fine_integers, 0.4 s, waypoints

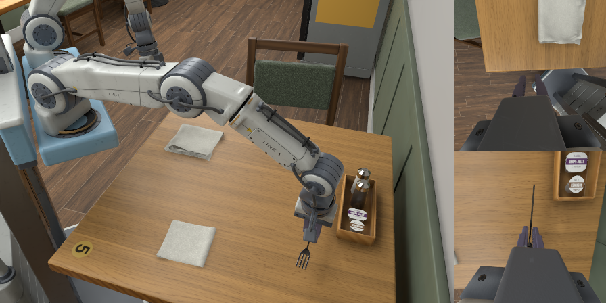R 703 -602 65, 16 13 -98, 63 -78 0, 9. L 589 133 106, 9 -22 -97, -66 -74 10, 20. Camera 269 -1019 778, 35 69 -63, 89 -45 0
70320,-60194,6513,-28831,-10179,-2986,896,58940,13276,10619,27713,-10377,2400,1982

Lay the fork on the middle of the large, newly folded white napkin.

68354,-45099,9049,-26631,-14340,-2814,0,58939,13281,10633,27710,-10377,2404,1982
